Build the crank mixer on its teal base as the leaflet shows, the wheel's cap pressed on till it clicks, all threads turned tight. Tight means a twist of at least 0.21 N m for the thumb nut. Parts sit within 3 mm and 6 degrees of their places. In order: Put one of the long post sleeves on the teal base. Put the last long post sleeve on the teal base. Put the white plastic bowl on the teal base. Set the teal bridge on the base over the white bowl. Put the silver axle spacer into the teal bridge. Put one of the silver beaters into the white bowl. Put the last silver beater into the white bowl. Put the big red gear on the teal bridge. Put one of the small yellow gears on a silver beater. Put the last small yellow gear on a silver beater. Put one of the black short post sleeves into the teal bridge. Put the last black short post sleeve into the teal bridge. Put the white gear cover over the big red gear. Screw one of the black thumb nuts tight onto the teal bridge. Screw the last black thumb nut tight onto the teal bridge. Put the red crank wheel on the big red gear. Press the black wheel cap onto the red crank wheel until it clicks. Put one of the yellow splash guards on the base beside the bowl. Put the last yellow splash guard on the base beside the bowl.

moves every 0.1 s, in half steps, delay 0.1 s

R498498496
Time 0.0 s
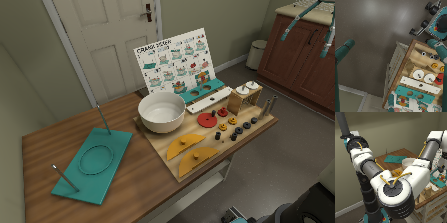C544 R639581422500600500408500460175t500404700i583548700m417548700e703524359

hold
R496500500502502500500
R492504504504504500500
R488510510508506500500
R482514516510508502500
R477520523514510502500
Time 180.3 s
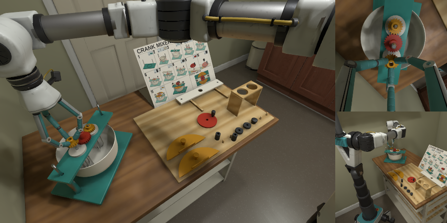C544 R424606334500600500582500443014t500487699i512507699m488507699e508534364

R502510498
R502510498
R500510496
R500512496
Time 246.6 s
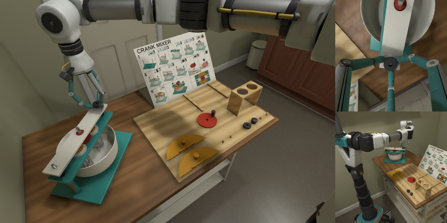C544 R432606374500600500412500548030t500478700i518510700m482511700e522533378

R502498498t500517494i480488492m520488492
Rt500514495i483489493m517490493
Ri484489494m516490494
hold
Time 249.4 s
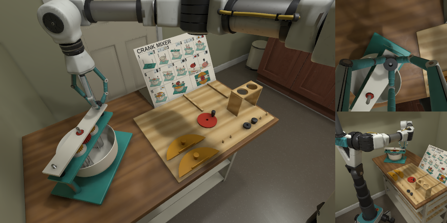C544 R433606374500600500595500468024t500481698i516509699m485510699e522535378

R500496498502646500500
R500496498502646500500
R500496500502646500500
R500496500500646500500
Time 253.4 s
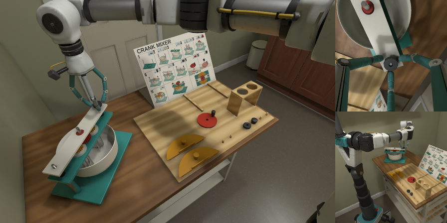C544 R432607375500600500447500584039t500474700i523513699m478513699e522533378

R502498496500402500500t500505500i496498500m504498500
R502498496500446500500t500501500i500500501m499500500
Rt500507498i493495498m507496498
Rt500513496i485491495m515492495
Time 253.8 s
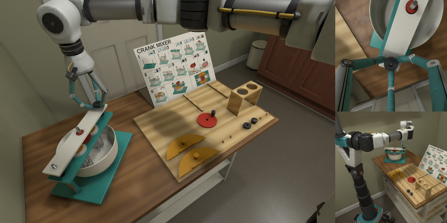C544 R432606374500600500407500537030t500479700i519511700m482511699e522533379

Rt500509497i489493496m511494497
Rt500511497i487493496m512493496
R500496498500526500500t500513496i484491494m515491495
R500496498500570500500
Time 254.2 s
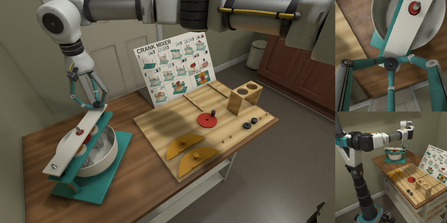C544 R432607374500600500406500535026t500481699i517510699m484510699e522533379

R500496498500610500500i484492494
R502496498500634500500i484494494m513490495
R502496498500642500500i483493494m514490495
R502496498500646500500
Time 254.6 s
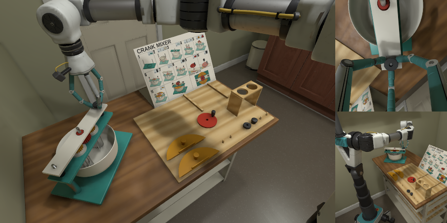C544 R432607374500600500451500587025t500481699i517509699m484510699e522533378

R502496498500646500500
R502496498500646500500
R502498498502646500500i483494495
R502498498502646500500
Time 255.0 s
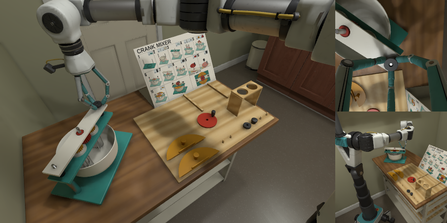C544 R432607374500600500533500595025t500481699i517509699m484510699e522534378

R502498496502646500500t500512496i485495495m513490495
R502496496500646500500
R502496496500646500500
R502496498500646500500
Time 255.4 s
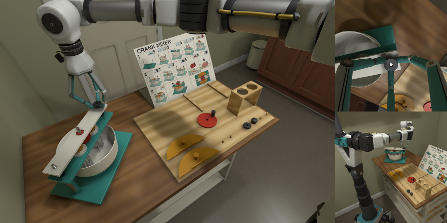C544 R432607375500600500592500539025t500481699i516510699m483509699e522535378

R502498496502644500500
R502498496502644500500i485493495m515490494e500514496
R502498496502646500500
R502496496500646502500m515489494
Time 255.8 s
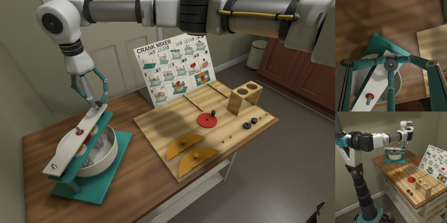C544 R432607375500600500595500468025t500481699i516510699m483509699e522535378

R502496496500646500500t500513496i484492494m516488493
R502496496500646500500t500512496i485493494m515489494
R500498496500646500500
R500498496502646500500
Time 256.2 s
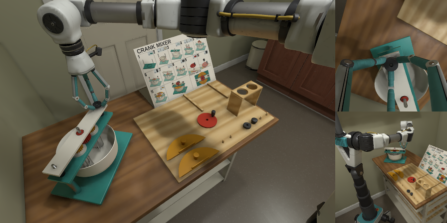C544 R433607375500600500540500408025t500482699i516510699m483509699e522537378

R500496496502646500500i484492494
R500496496500646500500i483492494
R500496498500646500500m516488493
R500496498500646500500t500514496i482492494m517488493
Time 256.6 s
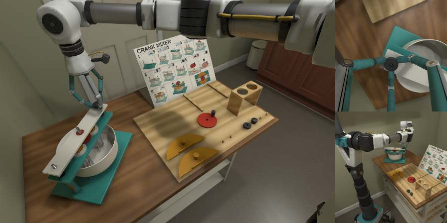C544 R433607374500600500458500409025t500481699i517509699m484510699e522538378

R500496498500644500500t500507498i491496497m508494497
R500496498502646500500t500501500i499500500m500500501
R502498498502620500500t500499500i501501500m499500500
R502498498500576500500t500499500m498501500
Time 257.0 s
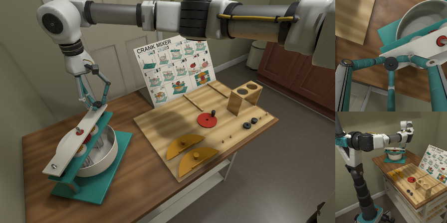C544 R432607375500600500403500478028t500480699i519509699m483511699e522539377

R502498496500510500500t500498500i500502500m497501500
R502498498500444500500t500498500i501502500m497501500
R502498496500394500500t500497500i503502500m497501500
R502496496500368500500
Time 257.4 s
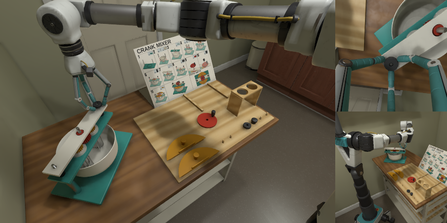C544 R432607375500600500404500473033t500478699i520512699m480512699e522539377

R502496496500360500500t500498500m498501500
R502496498500358500500t500498500
R502498498500358500500
R500496498500358500500m499501500
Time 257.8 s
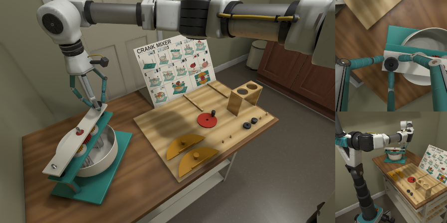C544 R433607375500600500452500412038t500475699i522513699m478513699e522538378

R500498496500360500500t500499500i501501500
R500498496500360500500
R502498496500358500500
R502496496500358500500
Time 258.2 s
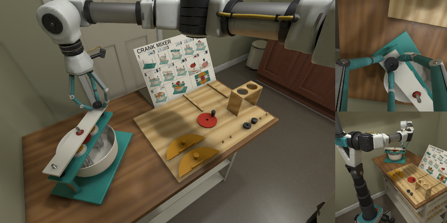C544 R432607375500600500531500405040t500474699i523513699m478513699e522537378

R502496496500358500500
R502496496500358500500
R502498498500358500500
R502498498500358500500
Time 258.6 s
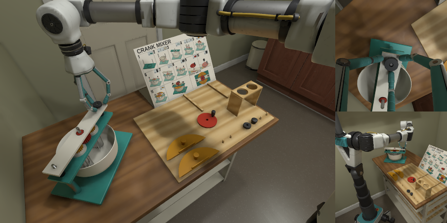C544 R432607374501600500594499467040t500474699i523513699m478513699e522536378

R502498498500360500500
R502496496500360502500
R502496496500358500500
R502496496500358500500
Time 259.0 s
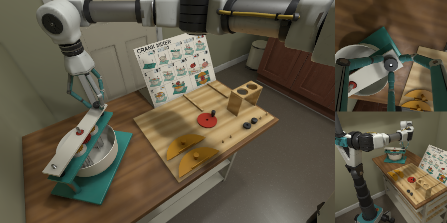C544 R432607374500600500593500536040t500474699i523513699m478513699e522535378

R502498498500358500500
R500498498500360500500
R502498498500358500500
R502496496500358500500
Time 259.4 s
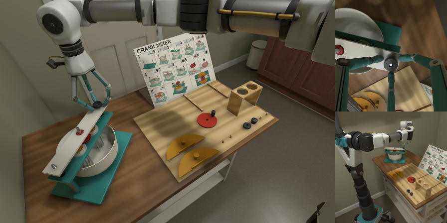C544 R432607375500600500528500596040t500474699i523513699m478513699e522534378

R502496496500358500500
R502496496500360500500
R502498498500360500500t500504500i496498500m503498500
R502498498500358500500
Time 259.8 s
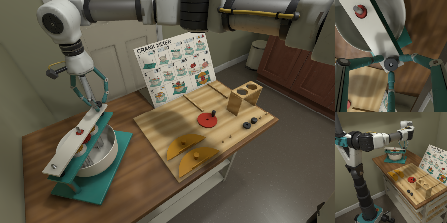C544 R432607374500600500459500591040t500474699i523513699m478513699e522534378

R500498498500382500500t500504500i496498500
R500496498500426500500t500504500i496498500m503498500
Rt500504500i497498500m503498500
Rt500499500
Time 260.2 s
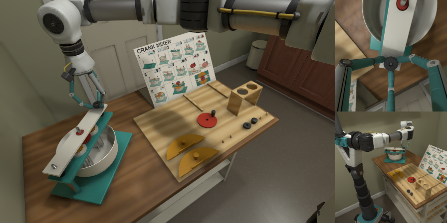C544 R432607375500600500414500551030t500479699i518511699m481511699e522533378

Rt500503499i495496498m503498499
Rt500510497i487492495m511493496
R502498496500506500500t500518495i480487492m519489493
R502498496500544500500t500518494i479487491m520488492
R502496496500588500500t500513496i484489494m514491495
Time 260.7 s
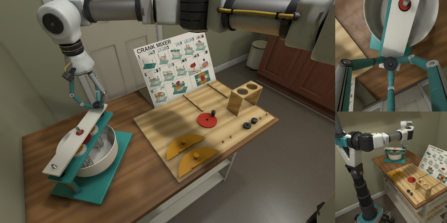C544 R432607375500600500413500550026t500480699i516510699m484509698e522533378

R502496496500624500500
R502496496500636500500
R502496496500640500500
R502496496500642500500
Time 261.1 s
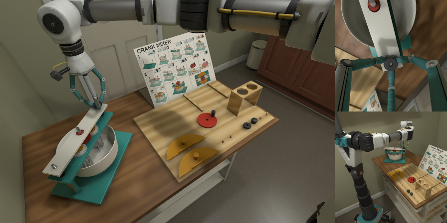C544 R432607375500600500455500589025t500480699i516510699m485510698e522534378

R502496496500642500500
R500496496502642500500m513489495
R500496496502642500500
R500496496500642500500
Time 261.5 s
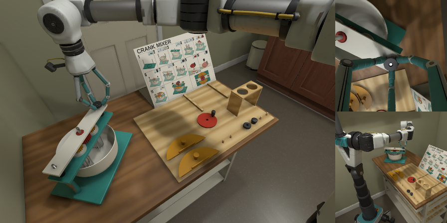C544 R433607375500600500534500594025t500480699i516510699m485510698e522534378

R500496496500642500500t500515495i482488493m516487493
R500496496500642500500t500517494i479486491m518485491
R500496496500642500500t500519493i477485490m521484490
R500496496502642500500
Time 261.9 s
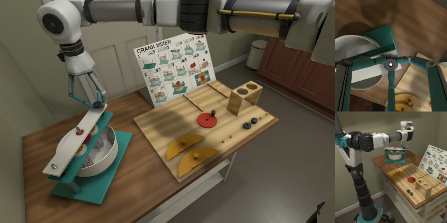C544 R433607375500600500592500540025t500481698i516511699m485510698e522535378

R500496498502642500500t500518494i477484490
R500496498502642500500
R500496498500642502500
R500496498500642502500e498514498
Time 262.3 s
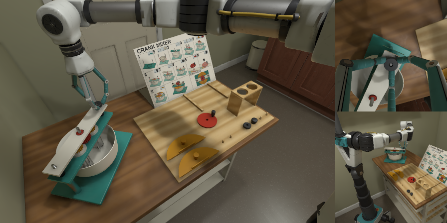C544 R433607374501600500588499452024t500481698i516511699m485510698e522536378

R500496498500642502500m519482491
R500496498500642500500
R502496498502642500500
R502496500500642500500i475486490
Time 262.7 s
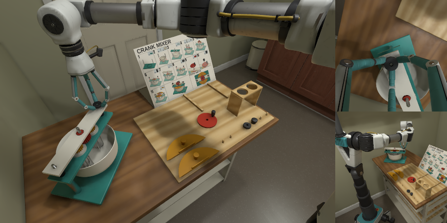C544 R432607374500600500535500406024t500481698i517509699m486511698e522537378

R502494500500642500500i474488490m516481491
R504494500500642500500
R504496498500642500500i472491489m514478491
R504496498500638500500
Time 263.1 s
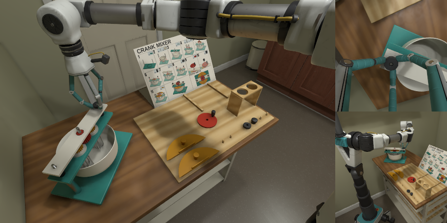C544 R432607374500600500448500415024t500481698i519506699m489513698e522538378

R504496498500614500500i470494489m511474491
R504494496500584500500i470496490m510472491
R502496496500478500500i469498490m509470491
Ri469499490m508469491
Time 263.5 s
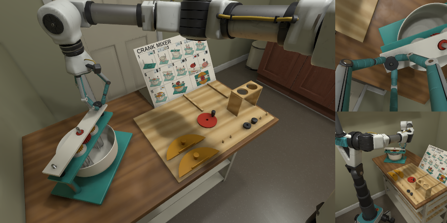C544 R432607375500600500408500460025t500481698i519505699m490515698e522539378

hold
hold
hold
Rt500512496i483496494m512486494
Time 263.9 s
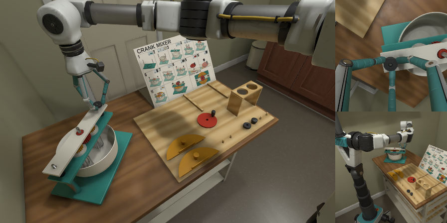C544 R432607374500600500421500439024t500480698i514509698m486511698e522539378

R502492500t500503499i496499499m502496499
R502472500t500499500i501500500m499500500
R506452500502500500500t500499500i501500500m498500500
R526446499502490500500t500498500i501500500m498500500
R552460499500476500500t500496500i503501500m496502500
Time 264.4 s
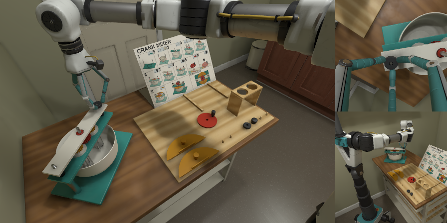C544 R433603375500600500421500439027t500479698i516510699m484512698e523536379

R586486500500456500500t500494501i507504501m493502501
R612504503500442500500t500495501m493501501
R630516503500432500500i505502500
R638520503500428498500t500498500
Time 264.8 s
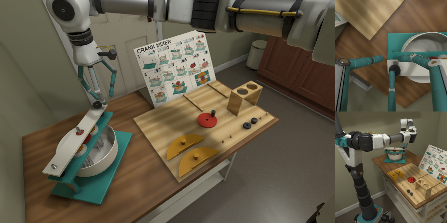C544 R444600375499600501435500424039t500474699i522513700m478514699e533537386

R640522501500426498500m499500500
R640524501500424498500t500499500
R640524501498426498500m499500500
R638522501498426498500
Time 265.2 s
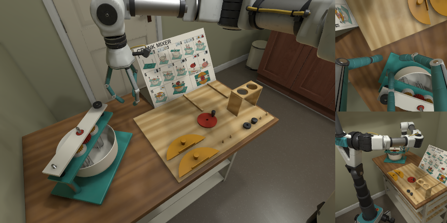C544 R470605376499600501477501403043t500472699i524514699m476514699e559540397

R638522503500426496500
R638522503500426498500
R638522501500426498500
R640522501500426498500
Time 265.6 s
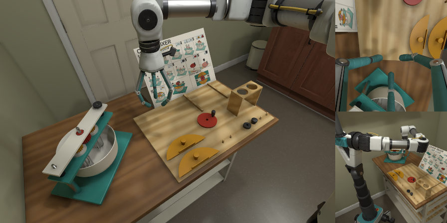C544 R490608376499600501514501401043t500472699i524514699m476514700e576539400

R640522503500426498500
R638522503500426498500
R638522503500426498500
R638522501500426498500
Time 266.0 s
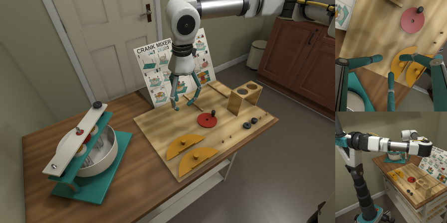C544 R513613377499600501554501416043t500472699i524514699m476514700e599535399

R640522501500426498500
R640522503500426498500
R638520503500426498500
R638522503500424500500e630430429
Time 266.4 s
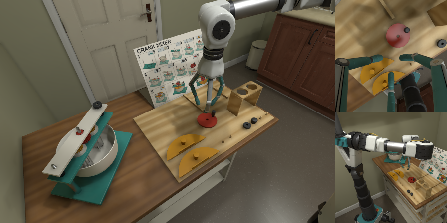C544 R539617377500600501587501450043t500472699i524514699m476514700e627524391

R638522503500424500500
R638522501500426500500
R638522501500426498500
R634522501500428498500
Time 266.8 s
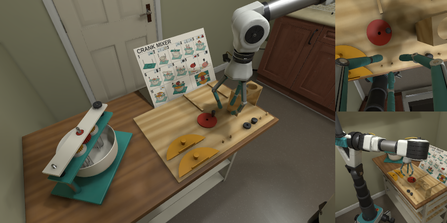C544 R559621378499600501599501486043t500472699i524514699m476514700e642515381

R614530501500438498500e564444426
R590540502500452500500
R554570501500470500500
R524594501
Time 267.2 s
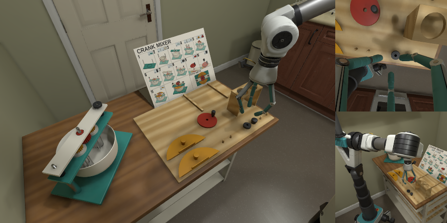C544 R581627378500600501597500525043t500472699i524514699m476514700e654504368

R506598500
R500582498
R500550498
hold
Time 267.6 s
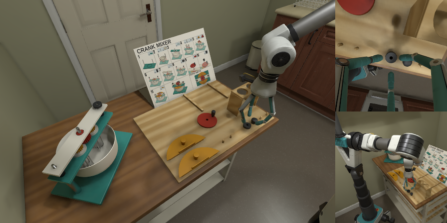C544 R583641379500600500596500529043t500472699i524514699m476514700e649508374

R498504496
hold
hold
hold
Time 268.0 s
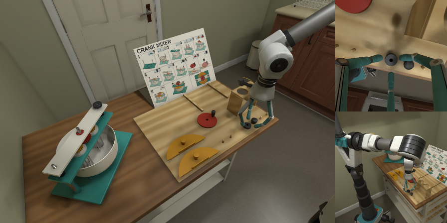C544 R583644378500600500596500529043t500472699i524514699m476514700e647510376

hold
hold
R496500498
hold
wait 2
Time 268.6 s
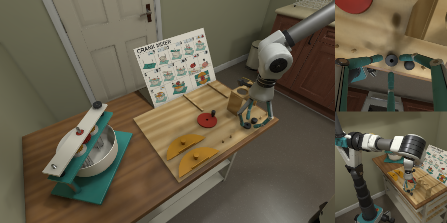C544 R582644379500600500596500529043t500472699i524514699m476514700e647510376

hold
R500506498
R500514500
R500522500
R500524500t500502500i498499500m503499500
R500518498t500508500i493496500m507496500
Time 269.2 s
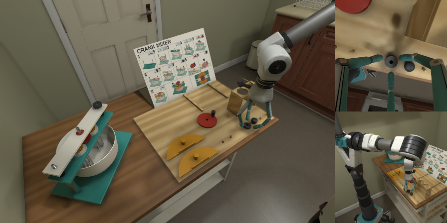C544 R582646379500600500596500529043t500472699i524514699m476514700e646511377

R500510498t500511500i490495500m510494500
Rt500502500i499500500m501499500
Rt500504499i494497498m506496498
Rt500508497i489493496m512493496
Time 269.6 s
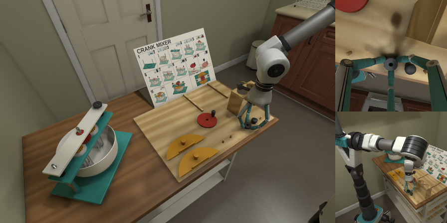C544 R582649379500600500596500529029t500479700i518511700m482510700e645512378

Rt500513496i484490495m517490494
hold
Rm514491495
Ri486492495
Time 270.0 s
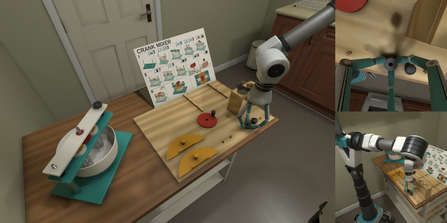C544 R582649379500600500596500529025t500480699i516509699m484509699e645512378

hold
hold
R500474496e514494486
R500444496e529482469
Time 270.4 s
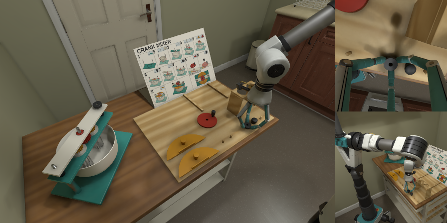C544 R582649379500600500596500529025t500480699i516510699m484509699e645512378

R500406496
R498382496500498500500
R490374492498494500500
R476380487498488500500e533468455
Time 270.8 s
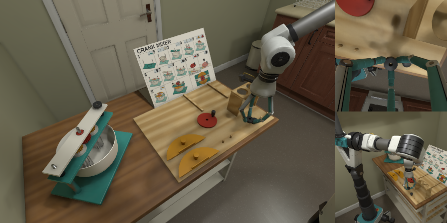C544 R582634379500600501596500529025t500480699i516510699m484509699e652505369

R445406473498474500500
R415434462500458498500
R389460453500444498500
R375474449500438498500i486491495m513490495
